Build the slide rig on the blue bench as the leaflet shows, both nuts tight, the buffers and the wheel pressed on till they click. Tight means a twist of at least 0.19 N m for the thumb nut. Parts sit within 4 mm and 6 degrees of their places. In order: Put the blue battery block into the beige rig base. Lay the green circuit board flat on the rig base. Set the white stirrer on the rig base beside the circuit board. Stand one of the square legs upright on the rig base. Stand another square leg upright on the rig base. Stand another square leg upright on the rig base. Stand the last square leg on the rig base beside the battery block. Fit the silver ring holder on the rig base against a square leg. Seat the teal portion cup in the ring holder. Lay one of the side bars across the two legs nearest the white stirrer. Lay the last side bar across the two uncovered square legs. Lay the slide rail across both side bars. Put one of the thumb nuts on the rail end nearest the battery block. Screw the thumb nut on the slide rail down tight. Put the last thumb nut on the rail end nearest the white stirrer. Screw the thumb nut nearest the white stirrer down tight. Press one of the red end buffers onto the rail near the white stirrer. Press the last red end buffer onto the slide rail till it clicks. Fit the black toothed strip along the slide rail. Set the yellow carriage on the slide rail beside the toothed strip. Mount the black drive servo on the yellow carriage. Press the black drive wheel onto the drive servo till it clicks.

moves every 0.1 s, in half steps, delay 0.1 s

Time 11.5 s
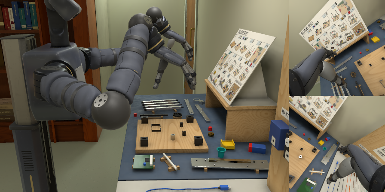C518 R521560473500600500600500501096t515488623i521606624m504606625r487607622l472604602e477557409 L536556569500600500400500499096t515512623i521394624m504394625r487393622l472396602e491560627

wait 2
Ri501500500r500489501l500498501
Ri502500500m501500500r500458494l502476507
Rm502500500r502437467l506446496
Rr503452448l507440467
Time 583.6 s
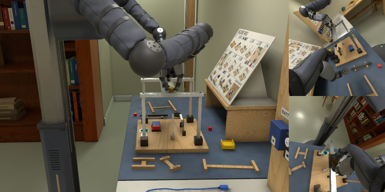C518 R522569499500600501413500549018t515529625i524562626m506563625r490540565l479539559e499530429 L520578594502599486485514598033t515477624i523430625m506429625r490460566l478461559e469486663

Ri499492497m499493497r500500497l501500497
Rr499500497l500500498
Rl500500498
Rm500494498r500500497l500500498
hold
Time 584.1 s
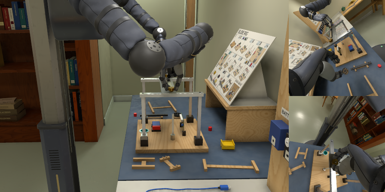C518 R522569499500600500413500549016t515531624i524562625m506562625r490540560l479539554e499530429 L520578594502599486485514598033t515477624i523430625m506429625r490460566l478461559e469486663

Rm500495498r500501497l500501498
R500500500500510500500
R500500500500524500500
R500500500500542500500r500501499l500501499
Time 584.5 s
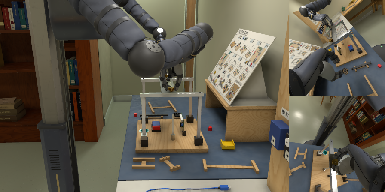C518 R522569499500600500418500557016t514531624i524562625m506562625r490541557l479540552e498530427 L520578594502599486485514598033t515477624i523430625m506429625r490460566l478461559e469486663

R499500499500558500500
R497498497500568500500
R499498499500570500500t504513496m500494498r499501499l500501499
R499500501500568500500
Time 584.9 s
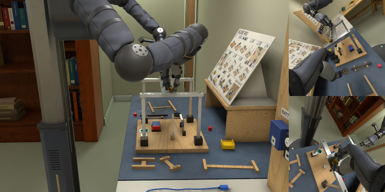C518 R522569499500600500453500588016t514531624i524562625m506562625r490542556l478541551e488531419 L520578594502599486485514598033t515477624i523430625m506429625r490460566l478461559e469486663

R499498501500568500500
R500498500500568500500
R500500500501568499500
R499500499501570499500
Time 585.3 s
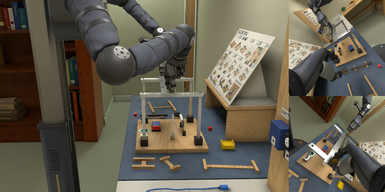C518 R522569499500600500503500600016t515531624i524562625m506562625r489542556l478542551e478531413 L520578594502599486485514598033t515477624i523430625m506429625r490460566l478461559e469486663

R497500500500570500500
R499500501500568500500
R500500500500568500500
R500500500500570500500e459540525
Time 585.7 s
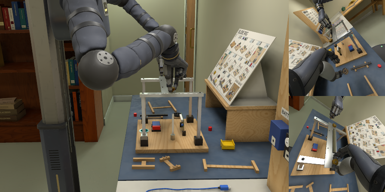C518 R522569499500600500552500585016t515531624i524562625m506562625r489542556l478542551e469534412 L520578594502599486485514598033t515477624i523430625m506429625r490460566l478461559e469486663

R499500501500570500500e460550539
R497500500500570500500
R499498499497570500500
R500498500497568500500
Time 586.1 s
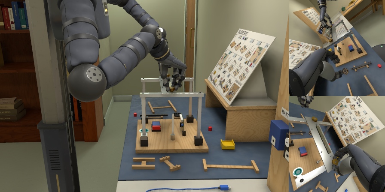C518 R522569499500600500588500547016t515531624i525562625m506562625r489542556l478542551e460545422 L520578594502599486485514598033t515477624i523430625m506429625r490460566l478461559e469486663

R500498503499568501500
R499498501499570501500
R499500501499570501500
R499500501499568501500
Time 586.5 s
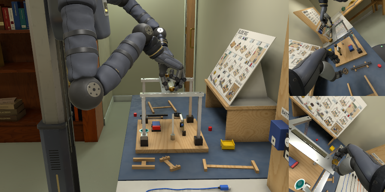C518 R522569499500600501600500497016t515531624i525562625m506562625r489542556l478542551e456556439 L520578594502599486485514598033t515477624i523430625m506429625r490460566l478461559e469486663

R499500501499568501500
R500500503497558500500
R500500503497544500500e491518578
R499500501499526501500i498491498r500501500e487512557
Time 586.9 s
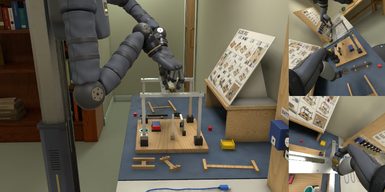C518 R523569499501600500589500455016t515531624i525562625m506562625r489542556l478542551e455561457 L520578594502599486485514598033t515477624i523430625m506429625r490460566l478461559e469486663

hold
R497498500499502501500
hold
R500500500500500500500
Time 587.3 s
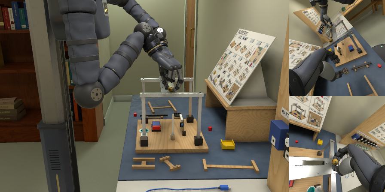C518 R522569499500600500587500451016t515531624i524562626m506562625r490543556l478542551e454562460 L520578594502599486485514598033t515477624i523430625m506429625r490460566l478461559e469486663

hold
hold
R500498500t503512497i498492498
Rt501506499i499497499m500498499
Rt500499500i500501500m500501500
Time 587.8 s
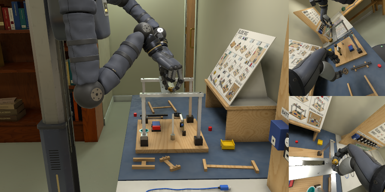C518 R522569499500600500587500451017t515530624i524562626m506562625r490543556l478542551e454562460 L520578594502599486485514598033t515477624i523430625m506429625r490460566l478461559e469486663

Rt500499500i500502500m500502500
Rt500497500i500503500m500503500
Rt500497500i500504500m500504500
Rt500495500i500507500m500505500r500499502l500499501
Rt500497500i500505499m500504500r500500504l501498505
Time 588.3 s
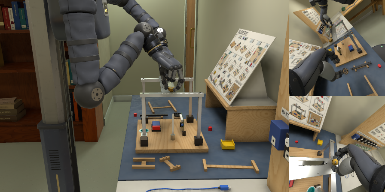C518 R522569499500600500587500451025t515526625i524566626m506566625r490543556l478542551e454562460 L520578594502599486485514598033t515477624i523430625m506429625r490460566l478461559e469486663

Ri499503499r500499504l500499504
Ri499500500r500498506l500500504
Rl501499504
R500496500r500500502
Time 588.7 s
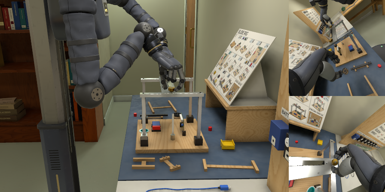C518 R522569499500600500587500451031t514524625i524570626m506570625r490541562l478540556e454562460 L520578594502599486485514598033t515477624i523430625m506429625r490460566l478461559e469486663

R500488500r500500502l501499503
R503488500500486500500r500500502
R503496500500466500500
R499500499500442500500
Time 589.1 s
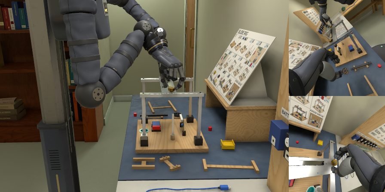C518 R523567500500600500591500458031t514524625i523570626m506570625r490541565l479539559e455561457 L520578594502599486485514598033t515477624i523430625m506429625r490460566l478461559e469486663

R497502497500422500500
R497502497500412500500e505460385
R499500499501408501500
R501498499503406500500
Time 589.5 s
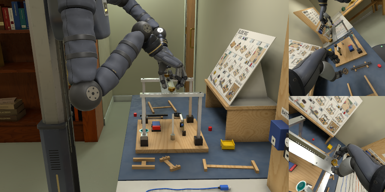C518 R522568499500600498599501515031t514524625i523570626m506570625r490541566l479539560e457554435 L520578594502599486485514598033t515477624i523430625m506429625r490460566l478461559e469486663

R500500500503406500500
R500500500501408501500
R500498500501408501500
R501498499503408500500
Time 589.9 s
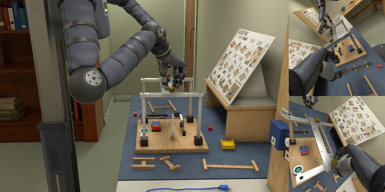C518 R522568499500600498566501576031t514524625i523570626m506570625r490541566l479539560e466539416 L520578594502599486485514598033t515477624i523430625m506429625r490460566l478461559e469486663

R501498499503408500500e555460478
R501498499501408501500e558476501
R500500500501408501500e565486516
R501500501501408501500e568492527
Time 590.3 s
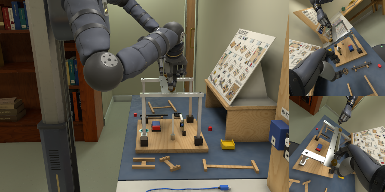C518 R522567499501600499502501600031t514524625i523570626m506570625r490541566l479539560e478533415 L520578594502599486485514598033t515477624i523430625m506429625r490460566l478461559e469486663

R500498500501406501500e571496539
R500498500500406503500
R500500500499408501500
R500500500500422500500
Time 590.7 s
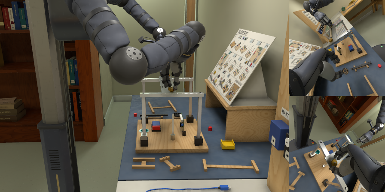C518 R522567499501600500437500578031t514524625i523570626m506570625r490541566l479539560e493532424 L520578594502599486485514598033t515477624i523430625m506429625r490460566l478461559e469486663

R500500500500440500500
R500504500499466501500e531484517
R501508501499488501500e520482503
R501510501e507490498
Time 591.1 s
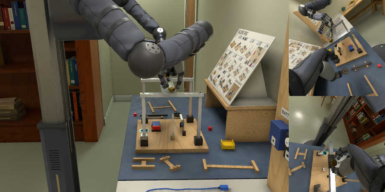C518 R522568499500600500413500549031t514524625i523570626m506570625r490541566l479539560e500529428 L520578594502599486485514598033t515477624i523430625m506429625r490460566l478461559e469486663

R500508500500500500500
hold
hold
Rt501506500i500494500m500495500
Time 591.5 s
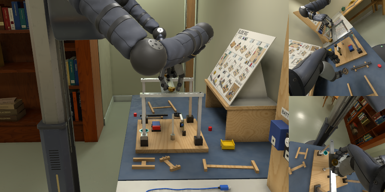C518 R522569499500600500413500549031t514524625i523570626m506570625r490541566l479539560e500529428 L520578594502599486485514598033t515477624i523430625m506429625r490460566l478461559e469486663

hold
Rt500505500i500493500m500495500
Rt500505500i500493500m500495500
Rt500500499i500498499m500495500
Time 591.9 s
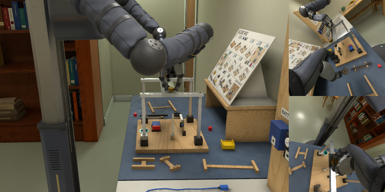C518 R522569499500600500413500549019t515529625i524563626m506563625r490541566l479539560e500529428 L520578594502599486485514598033t515477624i523430625m506429625r490460566l478461559e469486663

Rm500495500
Rt501507498i499495498m500499499
Rt501512498i499493499m500499499r500500498l500500498
Rt501513497i499493499m500498498r500500497
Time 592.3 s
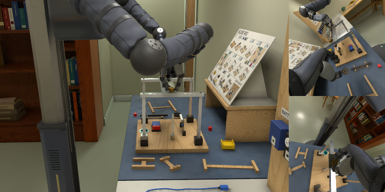C518 R522569499500600500413500549018t515529624i524562626m506562625r490541565l479539559e500529428 L520578594502599486485514598033t515477624i523430625m506429625r490460566l478461559e469486663

Rr500500497l501500497
R500500500500506500500i499492498m500496498r500500497
R499500499500518500500r500500497l501501497
R499500499500534500500r500500497
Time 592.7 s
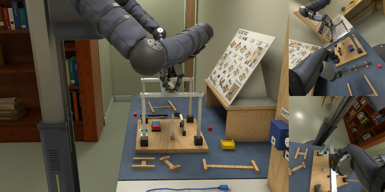C518 R522569499500600500416500554017t514530624i524561626m506562625r490541561l479539556e499529427 L520578594502599486485514598033t515477624i523430625m506429625r490460566l478461559e469486663

R499500499500554500500r500501497l500500498
R499500499500566500500t503512497r500501497l500500498
R499500499500568500500t504513497m500495498l500500498
R499500499501568499500t504514497i498492498r500501498l500501498
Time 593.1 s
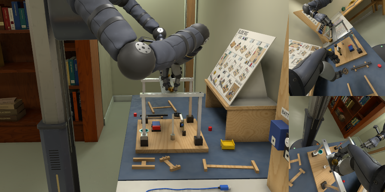C518 R522569499500600500448500586017t514530624i524561626m506562625r490541558l479540553e490530420 L520578594502599486485514598033t515477624i523430625m506429625r490460566l478461559e469486663

R499500499500568497500i498491497
R499500499500568500500t503514496m500494498r500501499l500501499
R500500500500570500500l500501499
R500500500500570500500
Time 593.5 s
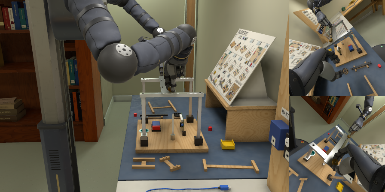C518 R522569499500600500498500600016t514530625i524561626m506562625r490542556l478541551e479530412 L520578594502599486485514598033t515477624i523430625m506429625r490460566l478461559e469486663

R499500499500568500500
R500500500500568500500
R500500500500570500500
R500500500500570500500
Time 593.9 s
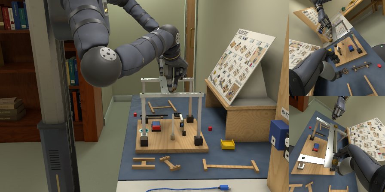C518 R522569499500600500548500588016t514530624i524561626m506562625r490543556l478541551e470532411 L520578594502599486485514598033t515477624i523430625m506429625r490460566l478461559e469486663

R500500500499568499500t504514496
R500500500499568499500e464556546
R499500501500570500500e465562558
R499500501500570500500e473560565
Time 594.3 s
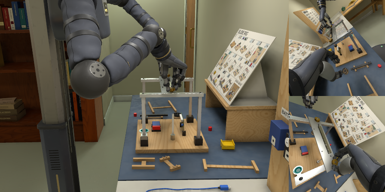C518 R522569499500600500585500552016t515530625i524561626m506561625r490543556l478541551e462543419 L520578594502599486485514598033t515477624i523430625m506429625r490460566l478461559e469486663

R500500500497570500500e481556574
R500500500497570500500
R499500501499568501500
R499500501499568501500
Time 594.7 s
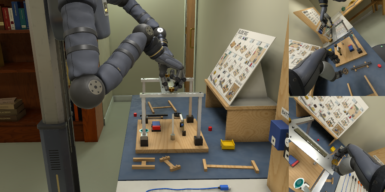C518 R522569499500600501600500502016t515530625i524561626m506561625r490543556l478541551e458554435 L520578594502599486485514598033t515477624i523430625m506429625r490460566l478461559e469486663

R499502501499570501500
R501502501499564501500
R500502503499550501500e494522578
R499502501497534500500e487516562
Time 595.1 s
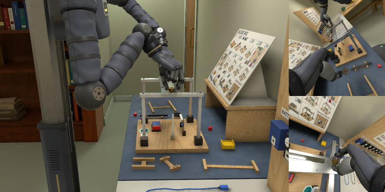C518 R522569499500600501590500457016t515530625i524561626m506561625r490543556l478541551e456560453 L520578594502599486485514598033t515477624i523430625m506429625r490460566l478461559e469486663

Re492508534
R500500500499504501500
hold
R500502500
